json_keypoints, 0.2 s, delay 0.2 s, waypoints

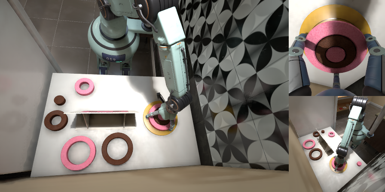R 457 274 25, 0 0 -100, 0 100 0, 142, tips 0 -84 145, 70 39 147, -70 38 146. Base. Camera 663 33 792, -39 17 -91, 5 98 17
{"arm": {"points": [456.7, 273.9, 145.4, 456.3, 192.7, 25.5, 456.7, 354.8, 25.3], "thumb": [0.0, -84.4, 145.0], "index": [69.7, 38.6, 146.7], "middle": [-69.9, 38.2, 146.4]}, "base": [0.0, 0.0, 0.000]}

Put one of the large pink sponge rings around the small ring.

{"arm": {"thumb": [0.0, -96.5, 137.6], "index": [82.3, 46.3, 139.0], "middle": [-82.3, 46.5, 138.8]}, "base": [-0.7, -0.2, 0.000]}
